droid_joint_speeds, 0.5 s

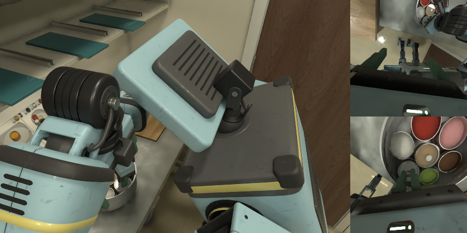R joints 126 5 -90 98 96 -90 38, 416 57 925, 0 0 -100, 83 -56 0, 13. L joints 144 50 -53 116 -43 115 -93, 309 218 1206, 0 -21 -98, -2 -98 21, 110. Torso joints 366. Base. Camera 129 464 1582, 22 -75 -63, -95 -31 4

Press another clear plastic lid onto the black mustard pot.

[0.02, 0.00, -0.03, -0.01, 0.02, 0.03, -0.01, 0.94, -0.02, 0.01, 0.00, 0.01, -0.01, -0.01, -0.01, 0.00, 0.005, 0.000, 0.000, 0.000]
